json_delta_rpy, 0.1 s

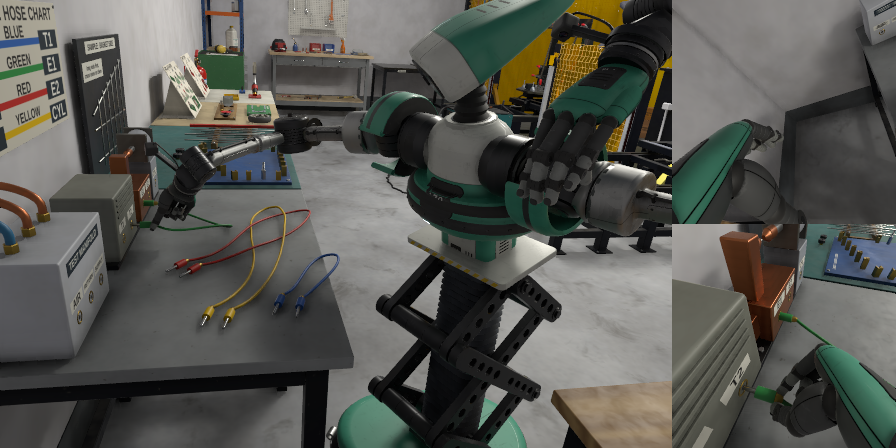R 570 -492 50, 53 -13 -84, -44 -89 -14, 1, tips 15 34 124, 16 56 125, 6 44 69, -10 40 61, -21 40 55. L 338 351 362, 0 0 -100, -100 0 0, 96, tips 15 12 123, 21 -106 124, 4 -106 125, -13 -107 122, -28 -104 102. Base. Camera 880 645 520, -56 -74 -38, -81 58 5

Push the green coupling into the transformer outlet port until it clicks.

{"right": {"position": {"x": 3.4, "y": -1.7, "z": 0.3}, "grip": 0.00, "middle": {"middle_x": 0.0, "middle_y": 0.0, "middle_z": -1.0}}}
